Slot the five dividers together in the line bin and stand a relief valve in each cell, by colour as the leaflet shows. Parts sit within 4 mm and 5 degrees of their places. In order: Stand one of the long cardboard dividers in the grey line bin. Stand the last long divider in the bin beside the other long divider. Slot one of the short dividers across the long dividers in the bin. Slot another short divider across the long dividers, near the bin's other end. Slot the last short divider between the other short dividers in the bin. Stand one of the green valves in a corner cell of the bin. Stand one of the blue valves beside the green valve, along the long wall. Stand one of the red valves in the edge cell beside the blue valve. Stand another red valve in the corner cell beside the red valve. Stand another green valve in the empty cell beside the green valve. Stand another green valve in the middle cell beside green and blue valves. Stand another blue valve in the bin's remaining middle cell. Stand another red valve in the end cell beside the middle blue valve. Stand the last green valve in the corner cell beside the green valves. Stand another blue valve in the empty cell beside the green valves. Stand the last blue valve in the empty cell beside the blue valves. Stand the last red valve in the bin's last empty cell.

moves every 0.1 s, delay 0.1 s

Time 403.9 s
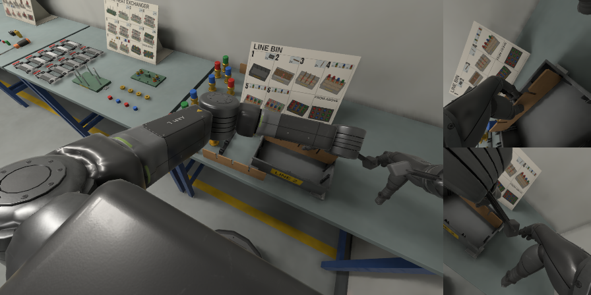C555 R602609298500600500533500594096t515488623i521606624m504606625r487607622l472604602e629561204 L573630339475595518450503414000t516461625i524445625m507446626r490458559l478460554e495577325 E528556

L499525499
L499521500
L498515499
L498507500
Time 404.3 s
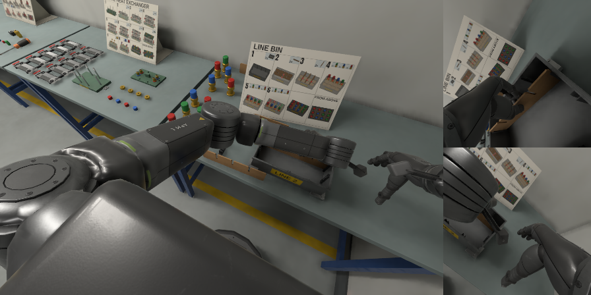C555 R602609298500600500533500594096t515488623i521606624m504606625r487607622l472604602e629561204 L573640339475595519450503414000t516461625i524445625m507446625r490458559l478460554e495582322 E528556

hold
hold
hold
hold
R504496497500502500500 L499500500t501496499i499502499m500502499
